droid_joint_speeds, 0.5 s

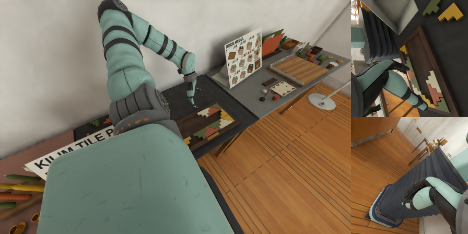R joints 51 64 -78 115 129 -95 -83, 253 -231 65, 0 0 -100, -98 22 0, 5, tips 13 31 105, 18 48 105, 3 48 105. L joints 24 110 -57 111 -54 54 1, 321 438 162, 59 -11 -80, 63 69 37, 81, tips 13 10 103, 18 -89 104, 3 -90 105. Torso joints 317. Base. Head 66 54. Camera 50 68 635, 19 54 -82, 91 -41 -5

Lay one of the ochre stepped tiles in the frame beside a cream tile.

[0.00, 0.00, 0.00, 0.00, 0.00, 0.00, 0.00, 0.94, 0.000, 0.000, 0.000, 0.000, 0.000, 0.000, 0.000, 0.000, 0.000, -0.13, -0.09, -0.13, -0.13, -1.05, 0.91, -0.36, 0.00, 0.000, 0.000, 0.000, 0.000, 0.000, 0.000, 0.000, 0.000, 0.000, 0.000, 0.000, 0.000, 0.000, 0.00, 0.00]
